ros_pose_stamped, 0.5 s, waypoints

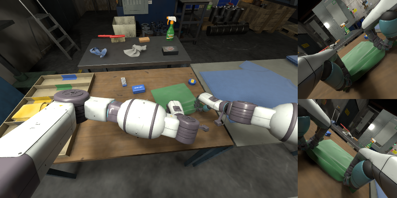R 579 -348 837, 29 5 -96, 90 32 29, 0, tips 20 44 154, 26 64 155, 6 62 155. L 544 -174 837, 29 5 -96, -96 2 -29, 1, tips 20 -43 154, 26 -64 155, 5 -65 155. Base. Head -6 50. Camera 205 -7 1408, 63 -6 -77, -10 -100 0
right_pose: {position: {x: 0.5792, y: -0.3482, z: 0.8371}, orientation: {x: 0.573, y: 0.806, z: 0.103, w: 0.105}}
right_gripper: {position: 0.0000}
right_thumb: {thumb_x: 0.0198, thumb_y: 0.0442, thumb_z: 0.1539}
right_index: {index_x: 0.0256, index_y: 0.0644, index_z: 0.1546}
right_middle: {middle_x: 0.0056, middle_y: 0.0620, middle_z: 0.1545}
left_pose: {position: {x: 0.5437, y: -0.1745, z: 0.8374}, orientation: {x: -0.695, y: 0.704, z: -0.086, w: 0.120}}
left_gripper: {position: 0.0009}
left_thumb: {thumb_x: 0.0203, thumb_y: -0.0433, thumb_z: 0.1540}
left_index: {index_x: 0.0255, index_y: -0.0645, index_z: 0.1549}
left_middle: {middle_x: 0.0049, middle_y: -0.0646, middle_z: 0.1550}
base: {forward: 0.0000, left: 0.0000, turn_left: 0.000}
head: {pan: -0.099, tilt: 0.881}

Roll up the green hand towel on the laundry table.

right_pose: {position: {x: 0.5833, y: -0.3494, z: 0.8593}, orientation: {x: 0.580, y: 0.815, z: 0.018, w: 0.017}}
right_thumb: {thumb_x: 0.0247, thumb_y: 0.0767, thumb_z: 0.1412}
right_index: {index_x: 0.0284, index_y: 0.0452, index_z: 0.1462}
right_middle: {middle_x: 0.0066, middle_y: 0.0526, middle_z: 0.1499}
left_pose: {position: {x: 0.5517, y: -0.1732, z: 0.8608}, orientation: {x: -0.702, y: 0.712, z: -0.014, w: 0.020}}
left_gripper: {position: 0.0000}
left_thumb: {thumb_x: 0.0250, thumb_y: -0.0763, thumb_z: 0.1413}
left_index: {index_x: 0.0289, index_y: -0.0438, index_z: 0.1460}
left_middle: {middle_x: 0.0063, middle_y: -0.0542, middle_z: 0.1497}
base: {forward: 0.0005, left: 0.0000, turn_left: 0.000}
head: {pan: -0.099, tilt: 0.872}
